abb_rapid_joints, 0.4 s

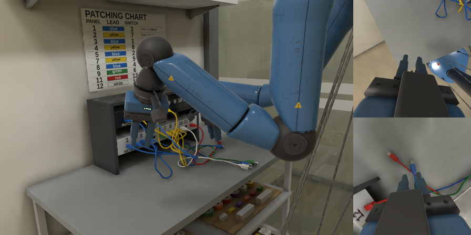R joints -12 18 77 -17 -98 118, 541 -183 63, 1 -29 -96, -95 29 -9, 24. L joints 33 -7 136 17 -111 -61, 387 342 219, 38 -7 -92, -57 -81 -17, 24. Torso joints 755. Base. Camera -140 761 437, 67 -70 -24, -73 -69 -4
T_ROB_R: MoveAbsJ [-11.9,18.3,76.7,-16.5,-97.8,117.8], vmax, fine, tool0;
T_ROB_R: g_MoveTo 24.1;
T_ROB_L: MoveAbsJ [32.9,-7.0,136.0,16.9,-110.9,-61.2], vmax, fine, tool0;
T_ROB_L: g_MoveTo 23.7;
Set_torso [754.8];
Set_base [0.0,0.0,0.0];

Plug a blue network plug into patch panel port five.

T_ROB_R: MoveAbsJ [-9.3,6.1,90.4,-13.5,-83.7,113.8], vmax, fine, tool0;
Set_base [0.1,0.0,0.0];
